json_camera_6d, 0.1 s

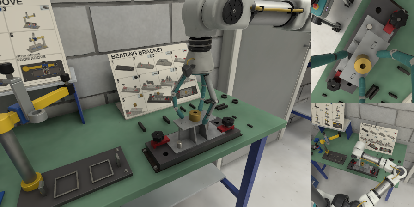R 128 36 549, 6 88 47, -47 -39 79, 69, tips 0 -41 199, 35 21 199, -35 20 199. Base. Camera 1225, -6 -89 -46
{"arm": {"position": [0.128, 0.036, 0.549], "rotation": [-0.883, 0.265, -0.387, -0.465, -0.395, 0.792], "gripper": 0.069, "thumb": [0.000, -0.041, 0.199], "index": [0.035, 0.021, 0.199], "middle": [-0.035, 0.020, 0.199]}, "base": [0.000, 0.000, 0.000]}

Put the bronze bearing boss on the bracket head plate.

{"arm": {"position": [0.127, 0.017, 0.537], "rotation": [-0.883, 0.265, -0.387, -0.465, -0.395, 0.792], "gripper": 0.069, "thumb": [0.000, -0.041, 0.199], "index": [0.035, 0.021, 0.199], "middle": [-0.035, 0.021, 0.199]}, "base": [0.000, 0.000, 0.000]}
